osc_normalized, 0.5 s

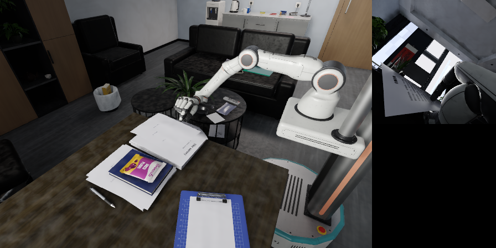R 658 264 767, -3 88 -47, -2 47 88, 12, tips 22 42 177, 22 90 178, 9 62 106, -14 57 94, -30 56 85. Camera 173 1021 1416, 42 -68 -60, -86 -51 -1

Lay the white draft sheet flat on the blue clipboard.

[-0.001, 0.001, 0.051, 0.000, 0.000, 0.000, 1.00, 0.000, 0.044, 0.000, 0.007, -0.057, 0.001, 0.000, 0.000, 0.000, 0.000, 0.000, 0.000, 0.000, 0.000, 0.000]
